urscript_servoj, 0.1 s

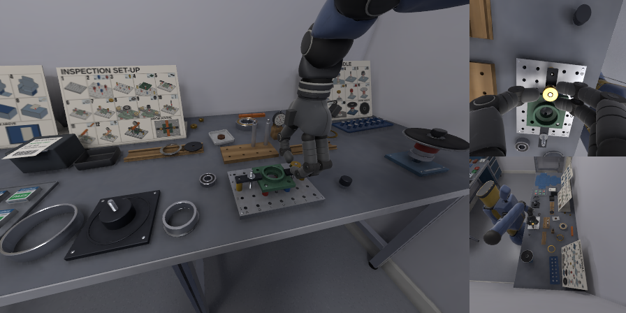R joints 147 44 -106 137 -76 45 -10, 460 -181 61, 0 0 -100, -98 -22 0, 26, tips 0 -25 158, 15 23 160, -15 23 160. Torso joints 281. Base. Head -3 34. Camera 142 -9 316, 83 -4 -56, -5 -100 0
servoj([2.5608, 0.7663, -1.8579, 2.3948, -1.3311, 0.7809, -0.1685])
rq_move(212)
set_thumb([0.000, -0.025, 0.158])
set_index([0.015, 0.023, 0.160])
set_middle([-0.015, 0.023, 0.160])
set_torso([0.281])
set_base([0.000, 0.000, 0.0000])
set_head([-0.0527, 0.5943])

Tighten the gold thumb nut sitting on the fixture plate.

servoj([2.5660, 0.7616, -1.8646, 2.3933, -1.3253, 0.7843, -0.5847])
rq_move(213)
